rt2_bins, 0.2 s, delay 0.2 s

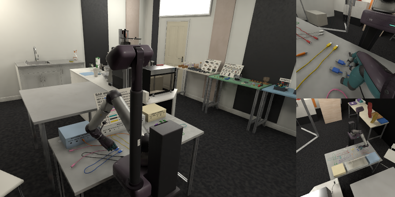R 462 -4 39, 13 -45 -88, -96 -27 0, 7, tips 17 31 106, 18 63 108, 6 44 74, -10 40 66, -21 39 59. Base. Camera -643 564 901, 73 -59 -34, -61 -79 4

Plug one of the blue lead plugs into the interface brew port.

0 130 124 128 128 128 128 228 128 126 127 127 131 128 128 128 128 128 128 128 128 128 128 128 128 128
